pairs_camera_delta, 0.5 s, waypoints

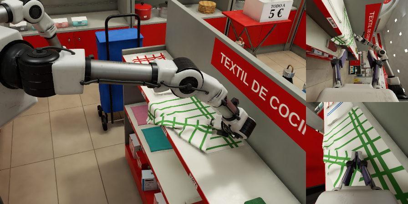R 242 86 1176, -31 1 95, 90 33 29, 2. L -230 -134 1328, 93 27 -23, 4 -72 -70, 60. Camera 1686, 3 -81 -59

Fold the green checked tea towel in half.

R: position x=+3 y=+5 z=+7 rotation rx=-1.6 ry=+0.6 rz=+2.2 grip=-2 | L: position x=+0 y=+0 z=-1 rotation rx=+0.0 ry=+0.1 rz=+0.0
